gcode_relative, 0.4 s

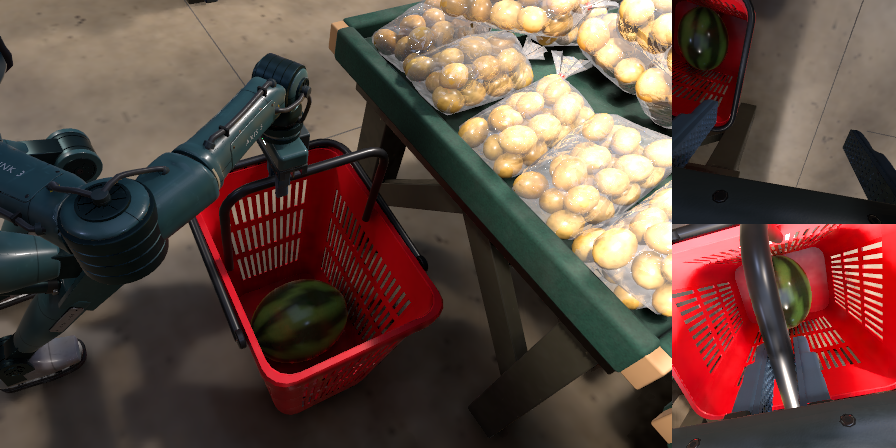R 474 -334 647, 0 0 -100, 5 100 0, 18. L 481 -8 839, 0 0 -100, 0 100 0, 110. Camera 222 -820 1271, 38 47 -79, 86 -50 11

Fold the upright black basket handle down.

T1 G91 G1 X-1.2 Y-9.6 Z-0.9 A0.0 B0.0 C0.0 S14.9
